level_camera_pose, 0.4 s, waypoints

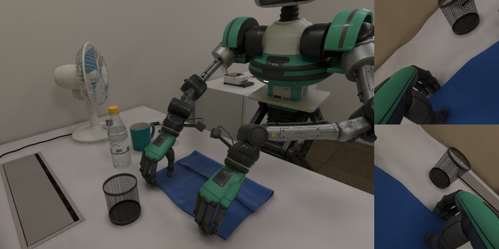R -91 424 577, 0 100 -2, -69 -1 -72, 42, tips 15 19 124, 21 75 125, 4 76 125, -12 76 122, -28 78 109. L 50 425 415, 1 100 0, 80 0 60, 42, tips 15 -18 124, 21 -75 125, 4 -75 125, -12 -76 122, -28 -77 109. Camera 441, -1 39 92, 100 3 0
R477606394500600498431499428042t500500500i500500500m500500500r500500500l500500500 L513606354501600500580500560042t500500500i500500500m500500500r500500500l500500500

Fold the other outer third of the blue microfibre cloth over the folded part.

R477607394500600499431499428039t501503500i500498500m500498500r500496500l500498500 L513607354501600500580500560039t500497500i500502500m500502500r500503500l500502500
